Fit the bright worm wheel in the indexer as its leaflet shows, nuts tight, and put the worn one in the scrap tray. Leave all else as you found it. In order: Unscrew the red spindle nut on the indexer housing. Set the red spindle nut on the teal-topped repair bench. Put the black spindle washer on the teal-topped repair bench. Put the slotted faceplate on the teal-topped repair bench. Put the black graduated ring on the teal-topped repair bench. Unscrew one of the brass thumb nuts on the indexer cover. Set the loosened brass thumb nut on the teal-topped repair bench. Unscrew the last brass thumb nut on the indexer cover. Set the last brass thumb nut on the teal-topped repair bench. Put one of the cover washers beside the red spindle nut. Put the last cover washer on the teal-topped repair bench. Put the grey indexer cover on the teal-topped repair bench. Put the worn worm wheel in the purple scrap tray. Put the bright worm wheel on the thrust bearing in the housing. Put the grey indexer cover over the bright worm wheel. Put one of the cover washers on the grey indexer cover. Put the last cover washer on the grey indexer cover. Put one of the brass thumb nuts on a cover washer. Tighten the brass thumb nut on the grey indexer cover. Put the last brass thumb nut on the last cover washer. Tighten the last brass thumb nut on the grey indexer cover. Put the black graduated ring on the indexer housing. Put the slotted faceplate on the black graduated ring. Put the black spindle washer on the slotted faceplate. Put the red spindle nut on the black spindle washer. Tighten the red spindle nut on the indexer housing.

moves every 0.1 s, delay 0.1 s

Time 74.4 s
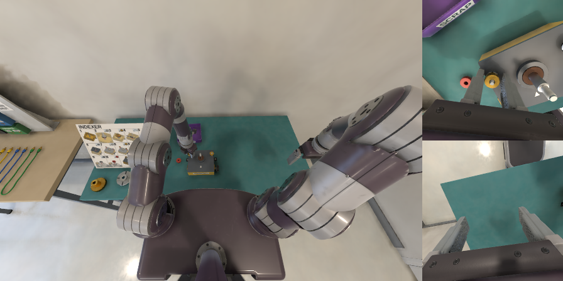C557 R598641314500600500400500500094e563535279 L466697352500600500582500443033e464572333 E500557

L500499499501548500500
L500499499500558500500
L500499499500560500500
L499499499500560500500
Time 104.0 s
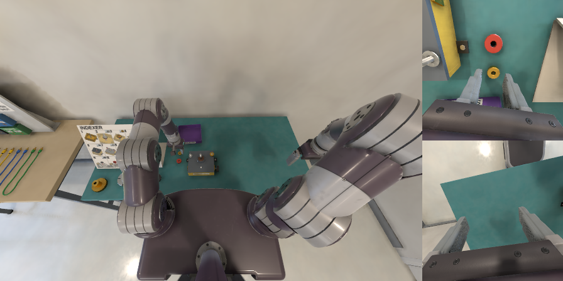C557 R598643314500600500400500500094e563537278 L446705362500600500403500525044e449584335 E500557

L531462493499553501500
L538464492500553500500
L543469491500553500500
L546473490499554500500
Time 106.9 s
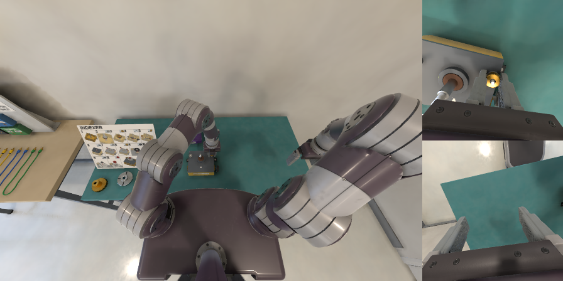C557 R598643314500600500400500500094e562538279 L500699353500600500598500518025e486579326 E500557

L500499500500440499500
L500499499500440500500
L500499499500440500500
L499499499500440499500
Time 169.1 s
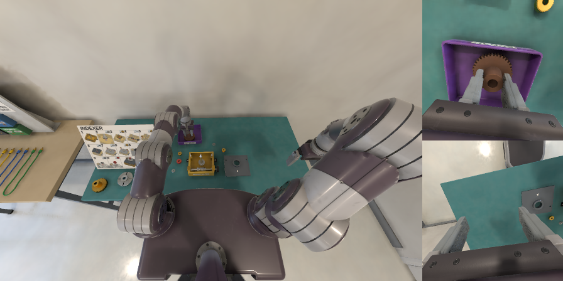C557 R598644314500600500400500500094e562539277 L459706396500600499400500497036e457607341 E500557

L499501498
L499499498
hold
hold
L500496499
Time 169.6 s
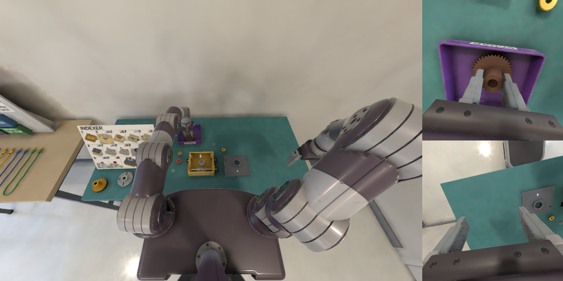C557 R598644314500600500400500500094e562539277 L459708396500600499400500497036e457609341 E500557

hold
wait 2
L499499499500500500514
hold
hold
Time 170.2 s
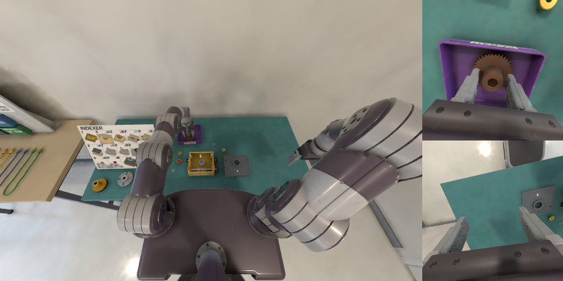C557 R598644314500600500400500500094e562539277 L459708397500600499400500497050e457609341 E500557

L500500498
L500499498
L500498498
L500495499
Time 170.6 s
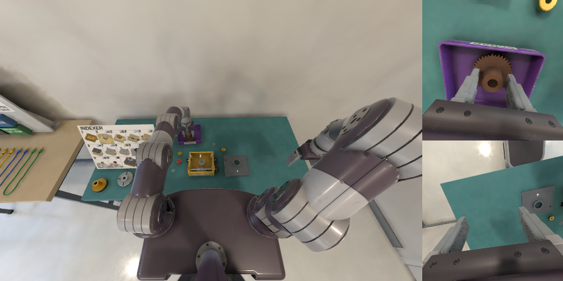C557 R598644314500600500400500500094e562539278 L459708396500600499400500497050e457609341 E500557

L500492499501500500500
L499488499
L499484499
L498483494
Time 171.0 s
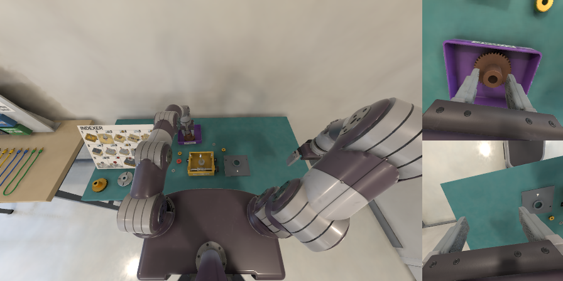C557 R598644314500600500400500500094e562539278 L459704397500600500400500497050e457606341 E500557

L497485483
L494487470
L490489458
L486491451
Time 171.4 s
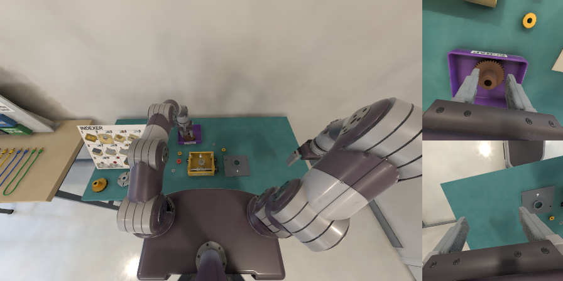C557 R598644314500600500400500500094e562539277 L457698388500600500400500497050e456594339 E500557

L483493447
L480495447
L477496447
L474496448
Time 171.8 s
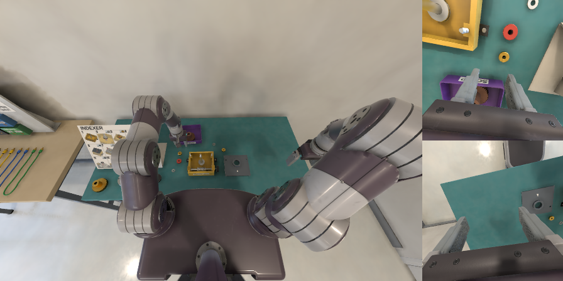C557 R598644314500600500400500500094e562539278 L450695366500600501400500497050e452579332 E500557

L470496450
L467497452
L464498454
L461498457
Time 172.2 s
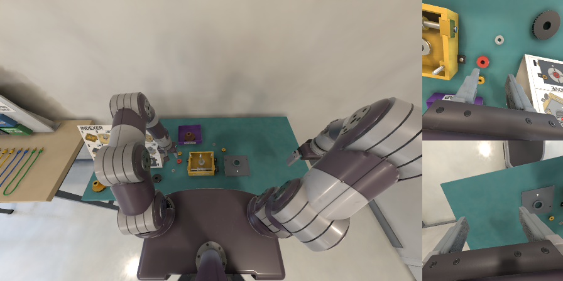C557 R598644314500600500400500500094e562539278 L437694345501600500400501497050e443571324 E500557

L457498461499500501500
L455498464
L452499467
L450499470
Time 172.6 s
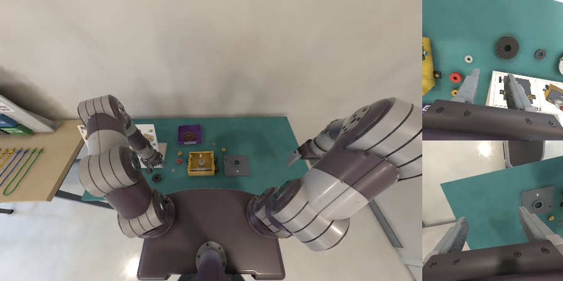C557 R598644314500600500400500500094e562539278 L420693329501600500400501497050e429568317 E500557

L448500473
L446500477499500501500
L445500480
L444500483
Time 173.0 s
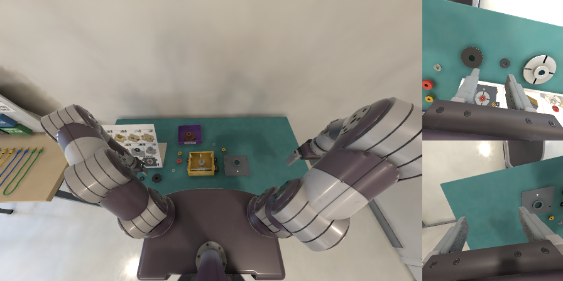C557 R598644314500600500400500500094e563539278 L398693319501600500400501497050e413569307 E500557

L444500485
L443501487
L443501489
L443502491
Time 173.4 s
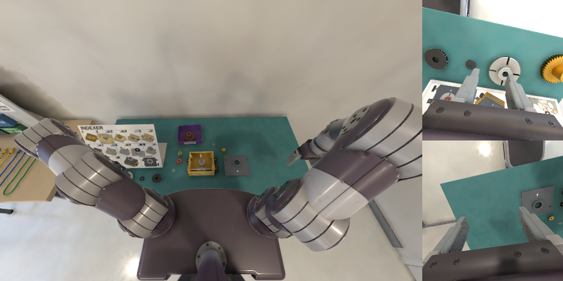C557 R598644314500600500400500500094e563539278 L374694313501600500400501497050e400572299 E500557

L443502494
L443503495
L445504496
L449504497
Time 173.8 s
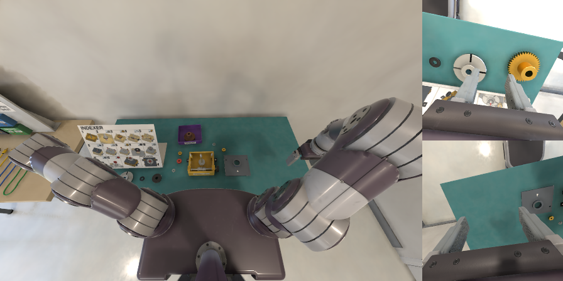C557 R598644314500600500400500500094e563539278 L354695310501600500400501497050e390581294 E500557

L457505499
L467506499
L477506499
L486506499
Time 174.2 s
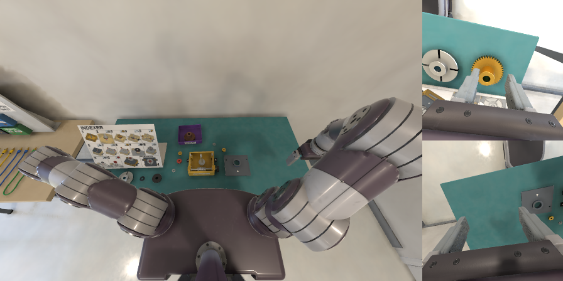C557 R598644314500600500400500500094e563539278 L335698310501600499400501497050e383594292 E500557

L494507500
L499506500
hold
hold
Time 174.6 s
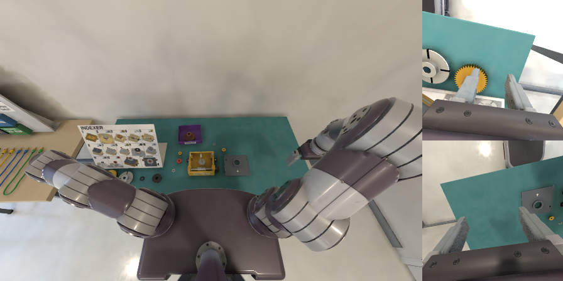C557 R598644314500600500400500500094e563539278 L331701310501600499400501497050e382600292 E500557

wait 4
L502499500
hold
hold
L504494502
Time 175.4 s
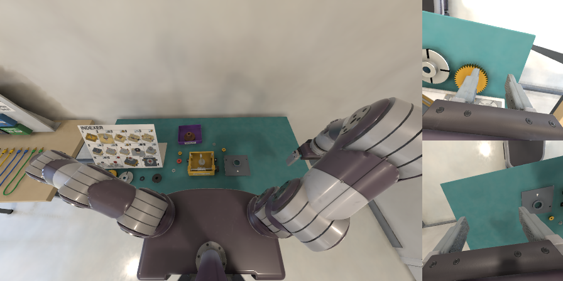C557 R598644314500600500400500500094e563539278 L331701310500600499400500497050e382599292 E500557

L507490505
L513489511
L519491517
L521495521
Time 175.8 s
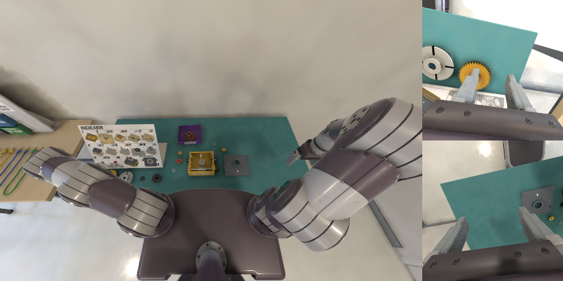C557 R598644314501600500400501500094e563539278 L334698313500600499400500497050e383596293 E500557

L520500520
L516504514
L510506508
L505507503
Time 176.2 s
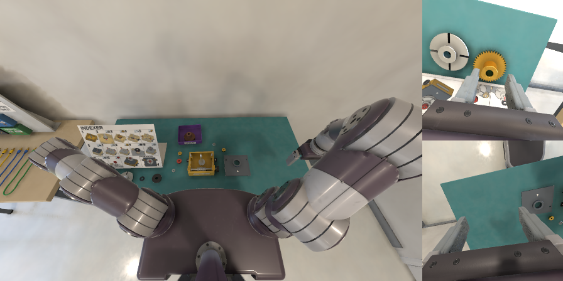C557 R598644314500600500400500500094e563539278 L342698320500600499400500497050e387593298 E500557

L502506501
hold
L501500499
hold
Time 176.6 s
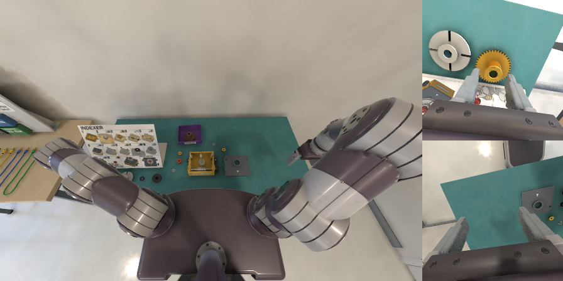C557 R598644314500600500400500500094e563539278 L343701322500600499400500497050e387595300 E500557

hold
L501502499
L501506498
L500510498
L500511499
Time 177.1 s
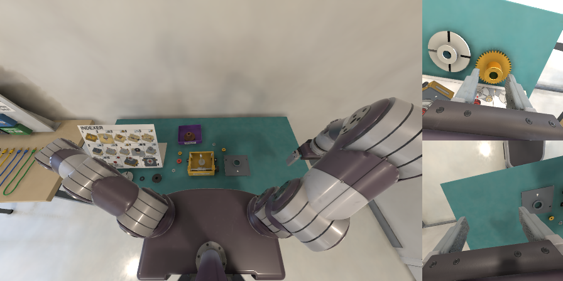C557 R598644314500600500400500500094e563539278 L343703321500600499400500497050e387596300 E500557

L501510500
L501508500
L501506499
L501503499
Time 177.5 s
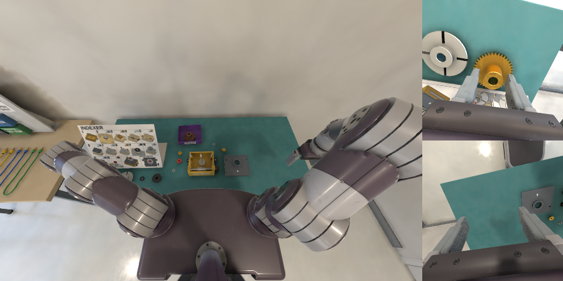C557 R598644314500600500400500500094e563539278 L343707321500600499400500497050e386600300 E500557

hold
hold
L501499499500500500478
hold
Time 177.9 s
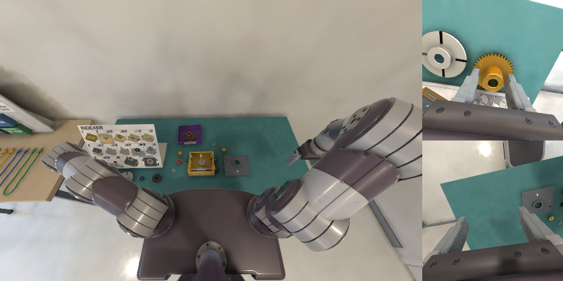C557 R598644314500600500400500500094e563539278 L343708321500600499400500497050e386601300 E500557

hold
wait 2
L501499499500501500504
hold
hold
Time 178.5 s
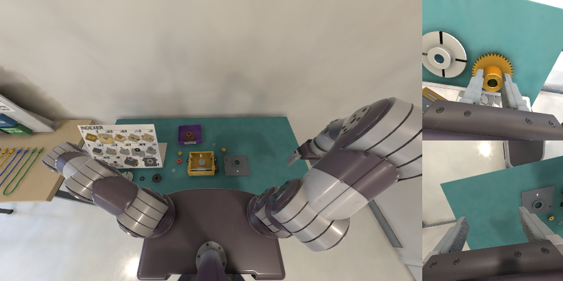C557 R598644314500600500400500500094e563539278 L343708321500600499400500497036e386601300 E500557

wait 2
L501494500
L502489500
L504480500
L510473501
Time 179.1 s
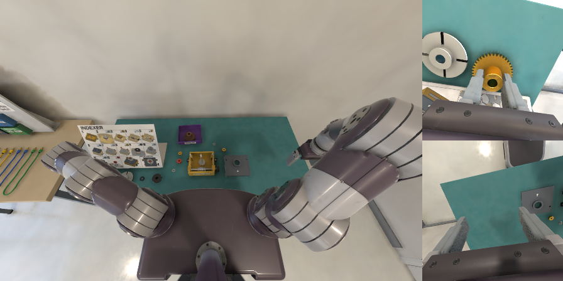C557 R598643314501600500400501500094e563539278 L344708321501600499400501498036e387600300 E500557

L521466503
L531466504
L540470506500500500500
L547474507
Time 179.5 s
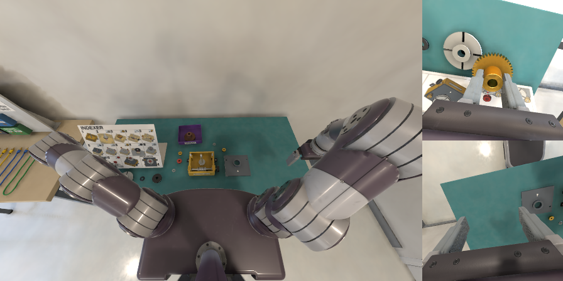C557 R599644314501600500400501500094e563539278 L351696323500600499400500498036e392586301 E500557

L550476508
L551478508
L553480507
L553482507
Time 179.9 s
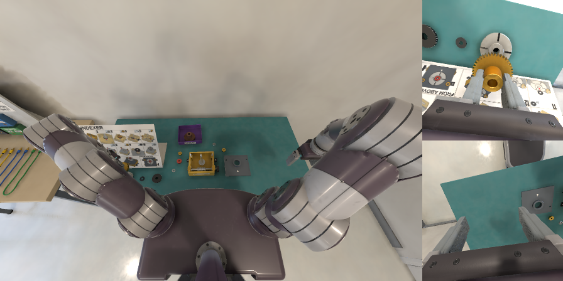C557 R598644314501600500400501500094e563539278 L372687327499600499400499497036e403572304 E500557

L553483508
L553484508
L554486508
L554487508
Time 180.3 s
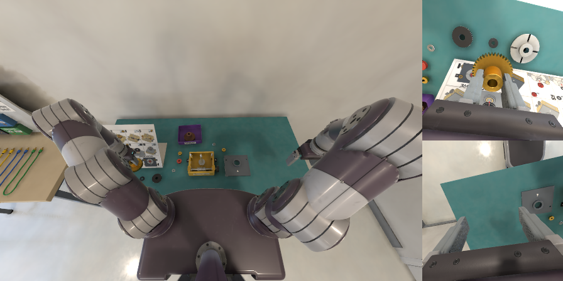C557 R598644314501600500400501500094e563539278 L394681330499600499400499498036e416562306 E500557

L554487508
L555487507500499499500
L554488507
L554489508
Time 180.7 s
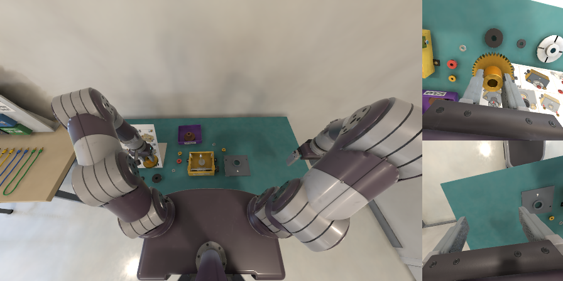C557 R598644314501600500400501500094e563539278 L417677334499600499400499497035e431557309 E500557

L554490508
L555490508
L554491509
L554492509
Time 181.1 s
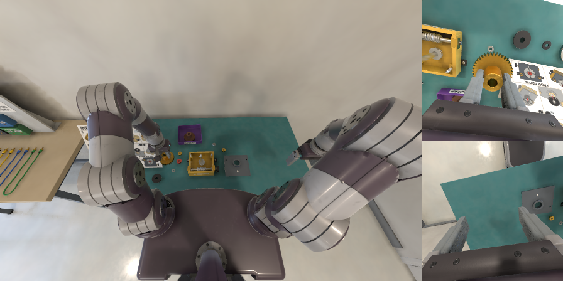C557 R598644314501600500400501500094e562539278 L439674338499600499400499497035e445553310 E500557

L554493508
L553493508
L552494508
L549496507
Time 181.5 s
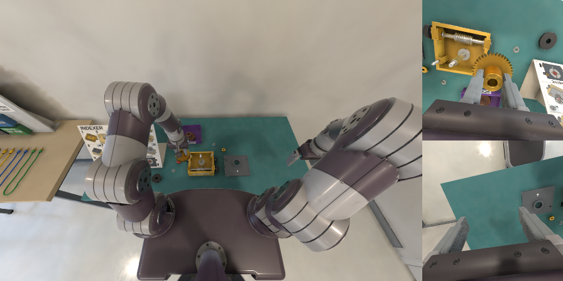C557 R598644314501600500400501500094e562539278 L462672342499600499400499496035e459553311 E500557

L542498506
L534500505
L523502504
L514503502
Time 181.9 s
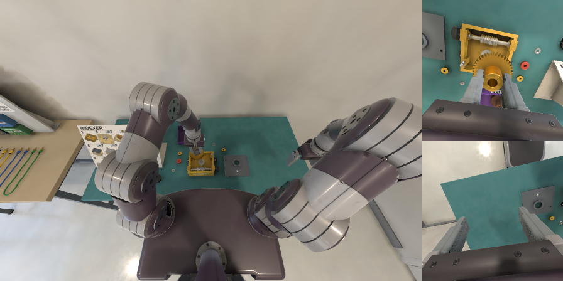C557 R598644314500600500400500500094e562539278 L480673345499600499400499497035e469556312 E500557

L506503500
L501502499
hold
hold
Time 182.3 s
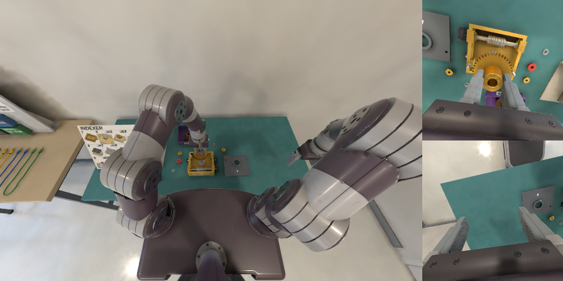C557 R598644314500600500400500500094e562539278 L484675346500600499400499497035e472558313 E500557

L500497500
hold
L499497499
L498500498
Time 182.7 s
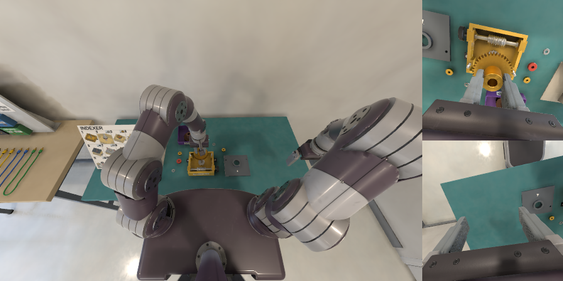C557 R598644314500600500400500500094e562539278 L484676346500600499400500497035e472558313 E500557

L498503497
L499504498
L499503498
L499504499
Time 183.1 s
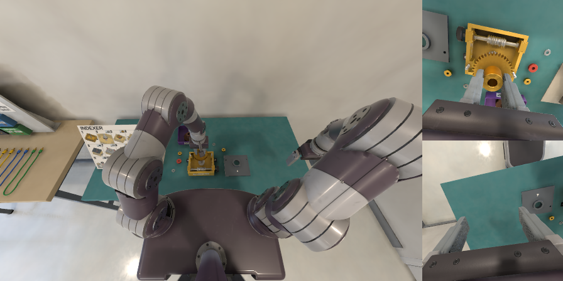C557 R598644314500600500400500500094e562539278 L484678346500600499400500497035e473560314 E500557

L499505499
L500505499
L500505499
L499507499
